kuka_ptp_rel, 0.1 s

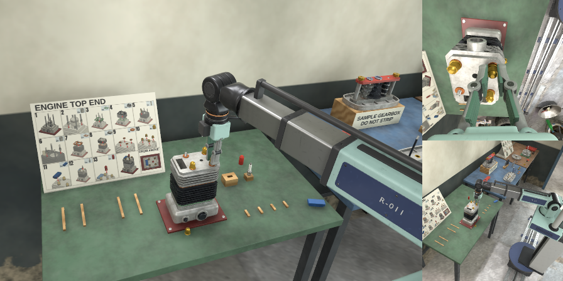R joints -20 93 110 110 0 -92 103, 688 236 232, 0 0 -100, -99 -13 0, 14. Torso joints 698. Base. Camera -109 606 850, 77 -35 -54, -36 -93 8

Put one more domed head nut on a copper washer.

PTP_REL {A1 0.05, A2 0.00, A3 -0.2, A4 -0.2, A5 0.16, A6 0.05, A7 12.01}
GRIP(7.0)
